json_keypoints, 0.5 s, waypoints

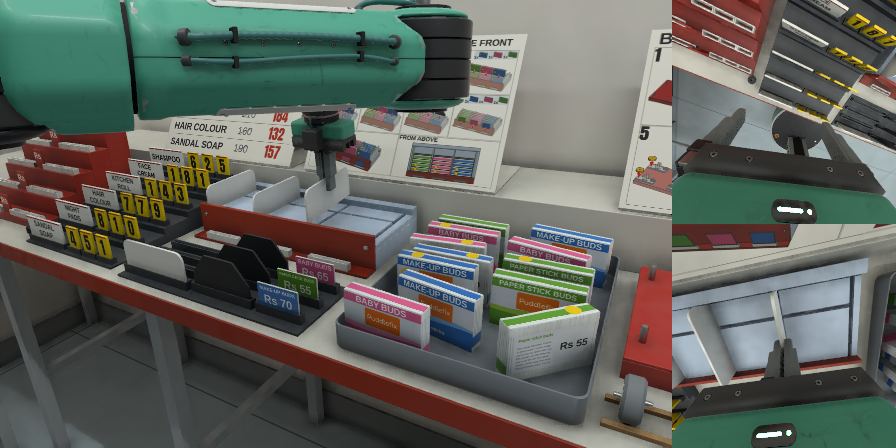R 662 -301 940, 6 -1 -100, -22 -97 -1, 3. L 557 249 1102, 0 0 -100, 0 -100 0, 110. Base. Camera -194 -627 1226, 87 32 -38, 33 -94 -5
{"right": {"points": [654.1, -299.7, 1059.8, 664.3, -289.7, 940.1, 659.3, -311.9, 940.0]}, "left": {"points": [557.3, 248.8, 1221.8, 557.1, 183.8, 1101.7, 557.1, 313.8, 1101.8]}, "base": [0.0, 0.0, 0.000]}

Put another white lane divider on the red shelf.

{"right": {"points": [660.8, -300.8, 1040.9, 664.0, -290.8, 920.9, 659.5, -310.3, 920.9]}, "left": {"points": [557.5, 248.7, 1221.7, 557.3, 183.8, 1101.7, 557.3, 313.8, 1101.7]}, "base": [0.0, 0.1, 0.000]}
